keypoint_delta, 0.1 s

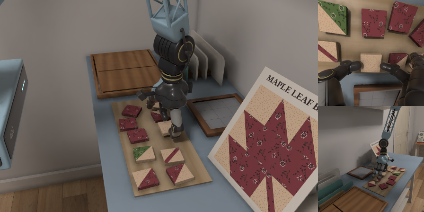R 35 564 781, -3 99 10, -30 -10 95, 47, tips 0 -37 159, 30 110 168, 0 33 162, -30 111 168. Camera 598, 0 53 85, 100 -1 0

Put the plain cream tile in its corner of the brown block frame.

R500490500499500504501501496t500501500i500501500m500499500r500500500
